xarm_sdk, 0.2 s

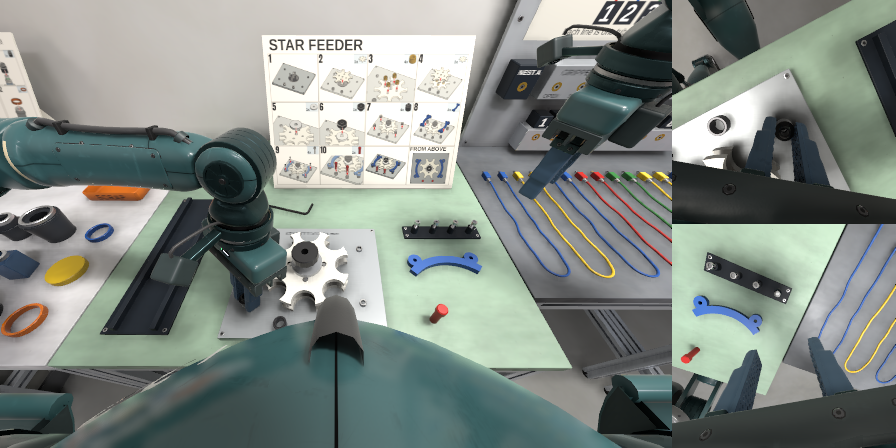R 373 -289 161, 1 1 -100, 58 -82 0, 49. L 261 133 33, -22 18 -96, 65 76 0, 18. Base. Head 0 49. Camera 108 0 371, 66 0 -75, 0 -100 0
right.set_servo_cartesian([373.0, -288.9, 161.3, 179.9, -0.9, 35.2])
right.set_gripper_position(379)
left.set_servo_cartesian([261.0, 133.4, 32.7, -179.8, -16.3, 139.4])
left.set_gripper_position(139)
base.move(0.0, 0.0, 0.0)
head.move(0.0, 48.7)

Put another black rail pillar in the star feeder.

left.set_servo_cartesian([260.9, 133.5, 28.3, -179.8, -16.4, 139.4])
left.set_gripper_position(77)
base.move(-0.1, -0.2, 0.0)
head.move(-0.1, 48.6)
